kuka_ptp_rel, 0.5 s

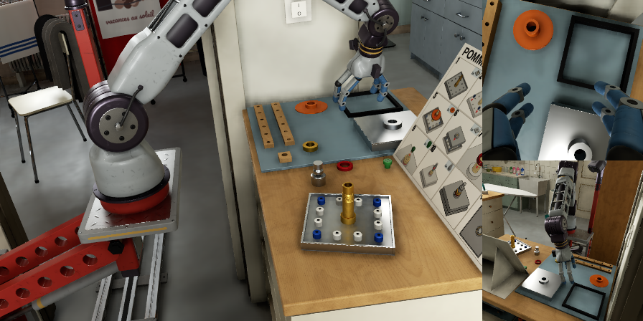R joints -16 43 82 23 57 -12, 886 256 79, -9 32 -94, 97 25 -1, 99, tips 18 -58 147, 18 58 146, -18 57 147, -18 -58 146. Torso joints 403. Base. Camera 519 -952 600, 2 87 -48, 99 -8 -11

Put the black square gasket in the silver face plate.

PTP_REL {A1 -6.71, A2 9.56, A3 -16.41, A4 -1.86, A5 0.37, A6 20.32}
GRIP(99.8)
